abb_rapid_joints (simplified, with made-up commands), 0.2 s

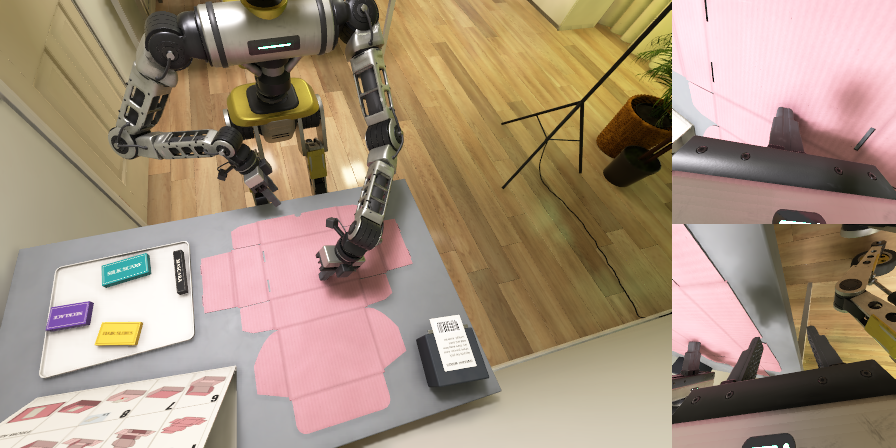R joints 3 42 -48 140 24 -75 -26, 267 -74 36, 30 41 -86, -95 5 -31, 62. L joints 52 6 -49 54 61 -75 28, 546 -4 16, 3 -44 -90, 5 90 -44, 0. Torso joints 392. Base. Camera 799 -104 801, -44 20 -87, 31 95 6
T_ROB_R: MoveAbsJ [2.7,41.9,-48.5,139.8,24.0,-75.5,-26.3], v10, fine, tool0;
T_ROB_R: g_MoveTo 62.0;
T_ROB_L: MoveAbsJ [51.8,5.7,-49.0,54.2,60.6,-75.4,28.3], v10, fine, tool0;
T_ROB_L: g_MoveTo 0.0;
Set_torso [392.4];
Set_base [0.0,0.0,0.0];

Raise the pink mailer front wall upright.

T_ROB_R: MoveAbsJ [2.9,41.9,-48.4,139.9,24.1,-75.6,-26.3], v10, fine, tool0;
T_ROB_L: MoveAbsJ [47.6,8.8,-49.6,63.1,59.1,-76.4,32.9], v200, fine, tool0;
T_ROB_L: g_MoveTo 0.3;
Set_base [0.1,-0.1,0.0];
